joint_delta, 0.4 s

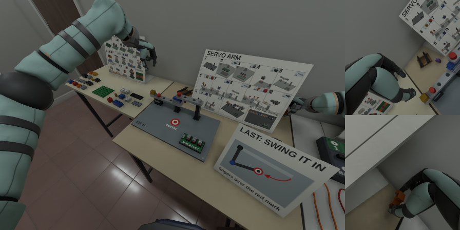R joints 90 74 -97 62 -94 28 -160, 706 -472 837, 16 4 -99, 97 -18 15, 20, tips 12 16 105, 12 59 105, 5 38 53. L joints 101 57 -55 69 111 -87 32, 688 191 1056, 3 0 -100, -88 48 -3, 18, tips 13 -18 104, 13 -61 105, 5 -37 62. Torso joints 155. Base. Head 9 32. Camera 211 13 1266, 68 13 -72, 15 -99 -4

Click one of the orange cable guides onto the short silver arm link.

R545570466627386512628485t500512498i502489497m500500500 L500501500502500500501499t500500500i500501500m500500499 B500500500 E499500
